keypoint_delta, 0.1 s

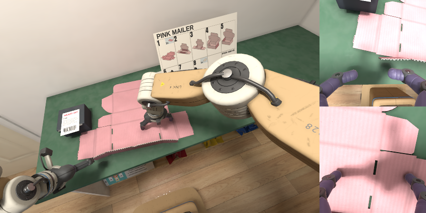R -57 593 309, -6 98 17, 95 0 30, 118, tips 0 -66 146, 0 69 146. L -324 524 114, -4 89 45, 92 -14 37, 49, tips 0 33 131, 0 -33 132. Base. Camera 610, -6 83 56, 100 7 0

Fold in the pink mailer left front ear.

R500507498505501501497500498t500499501i500497501 L488504488503502496486489518t500501500i500501500
